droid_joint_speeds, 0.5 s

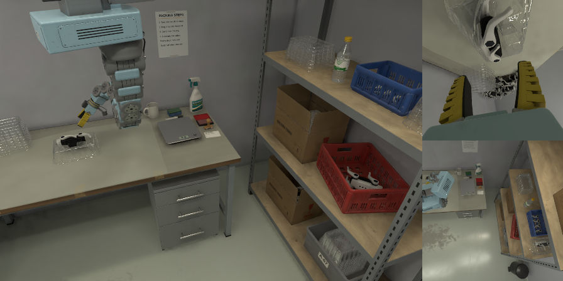R joints -78 10 -2 22 43 -35 -69, -18 586 185, -67 20 -71, -27 -96 -1, 81. Torso joints 360. Base. Camera -246 -1066 1043, 48 67 -56, 81 -58 0

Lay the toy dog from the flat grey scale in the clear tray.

[0.07, 0.00, -0.01, 0.03, 0.03, -0.05, 0.05, 0.12, 0.000, 0.000, 0.000, 0.000]
